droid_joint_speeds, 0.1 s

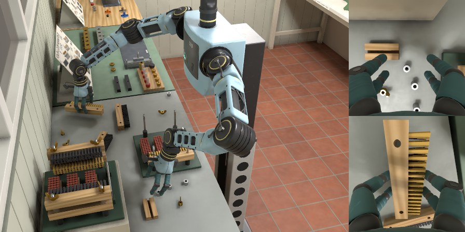R joints 66 41 -90 57 -97 67 -47, 553 -341 53, 0 -1 -100, -44 -90 0, 51, tips 19 -32 131, 19 35 131, -19 35 131, -19 -33 131. L joints 60 78 -111 134 -160 55 -8, 332 266 68, 38 -1 -93, -2 -100 0, 72, tips 19 44 132, 19 -44 131, -19 -44 131, -19 44 131. Torso joints 860. Base. Camera 505 1259 1115, -20 -78 -59, -97 25 -1

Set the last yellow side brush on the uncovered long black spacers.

[0.02, 0.01, 0.01, 0.01, 0.00, 0.03, 0.00, 0.67, 0.000, 0.000, 0.000, 0.000, 0.000, 0.000, 0.000, 0.000, 0.000, 0.000, 0.000, 0.000, 0.00, 0.00, 0.00, -0.01, 0.01, 0.00, 0.00, 0.35, 0.000, 0.000, 0.000, 0.000, 0.000, 0.000, 0.000, 0.000, 0.000, 0.000, 0.000, 0.000, 0.000, 0.000, 0.000, 0.00]
